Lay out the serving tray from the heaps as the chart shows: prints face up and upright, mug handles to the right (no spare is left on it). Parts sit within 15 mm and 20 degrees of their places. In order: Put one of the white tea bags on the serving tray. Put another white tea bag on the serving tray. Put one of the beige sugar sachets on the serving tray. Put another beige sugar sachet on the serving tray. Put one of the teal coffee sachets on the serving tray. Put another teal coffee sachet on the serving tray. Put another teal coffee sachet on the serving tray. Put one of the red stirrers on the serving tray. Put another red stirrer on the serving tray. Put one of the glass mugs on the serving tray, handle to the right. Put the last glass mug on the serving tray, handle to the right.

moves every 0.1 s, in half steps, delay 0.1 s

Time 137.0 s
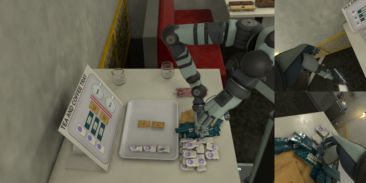C542 R559767464500600500498500400000t514534590i518540591m505538554r492536548e528662511 L544655380500600500591500542080t513510603i518411604m503411605r489410602e631590370

hold
hold
hold
hold
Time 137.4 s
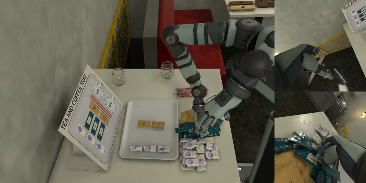C542 R559767464500600500498500400000t513534590i518540591m505538554r492536548e528662511 L544655380500600500591500542080t513510603i518411604m503411605r489410602e631590370

hold
hold
hold
hold
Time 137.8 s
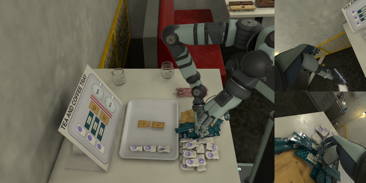C542 R559767464500600500498500400000t513534590i518540591m505538554r492536548e528662511 L544655380500600500591500542080t513510603i518411604m503411605r489410602e631590370

hold
hold
hold
hold
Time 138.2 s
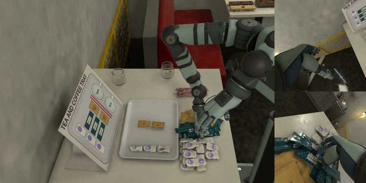C542 R559767464500600500498500400000t513534590i518540591m505538554r492536548e528662511 L544655380500600500591500542080t513510603i518411604m503411605r489410602e631590370

hold
hold
hold
hold
